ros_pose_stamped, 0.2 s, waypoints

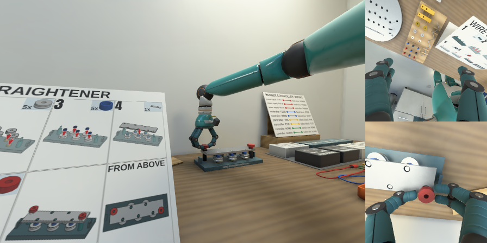R 501 -473 69, 0 0 -100, 22 98 0, 30, tips 0 -25 129, 12 23 130, -12 23 130. L 487 283 377, 0 0 -100, 0 -100 0, 126, tips 0 75 145, 12 -74 147, -12 -74 147. Base. Head -41 2. Camera 175 -60 204, 75 -66 -4, -66 -75 0
right_pose: {position: {x: 0.5009, y: -0.4728, z: 0.0687}, orientation: {x: 0.112, y: 0.994, z: -0.001, w: 0.000}}
right_gripper: {position: 0.0304}
right_thumb: {thumb_x: 0.0000, thumb_y: -0.0246, thumb_z: 0.1294}
right_index: {index_x: 0.0115, index_y: 0.0227, index_z: 0.1303}
right_middle: {middle_x: -0.0115, middle_y: 0.0231, middle_z: 0.1305}
left_pose: {position: {x: 0.4870, y: 0.2831, z: 0.3775}, orientation: {x: -1.000, y: -0.001, z: 0.000, w: 0.000}}
left_gripper: {position: 0.1261}
left_thumb: {thumb_x: 0.0000, thumb_y: 0.0751, thumb_z: 0.1454}
left_index: {index_x: 0.0115, index_y: -0.0741, index_z: 0.1465}
left_middle: {middle_x: -0.0115, middle_y: -0.0741, middle_z: 0.1465}
base: {forward: 0.0000, left: 0.0000, turn_left: 0.000}
head: {pan: -0.722, tilt: 0.037}

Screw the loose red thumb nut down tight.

right_pose: {position: {x: 0.5018, y: -0.4719, z: 0.0681}, orientation: {x: -0.152, y: 0.988, z: -0.001, w: 0.000}}
right_gripper: {position: 0.0301}
right_thumb: {thumb_x: 0.0000, thumb_y: -0.0245, thumb_z: 0.1295}
right_index: {index_x: 0.0115, index_y: 0.0228, index_z: 0.1303}
right_middle: {middle_x: -0.0115, middle_y: 0.0232, middle_z: 0.1304}
left_pose: {position: {x: 0.4873, y: 0.2833, z: 0.3767}, orientation: {x: -1.000, y: -0.001, z: 0.001, w: 0.000}}
base: {forward: 0.0000, left: -0.0001, turn_left: 0.000}
head: {pan: -0.720, tilt: 0.037}
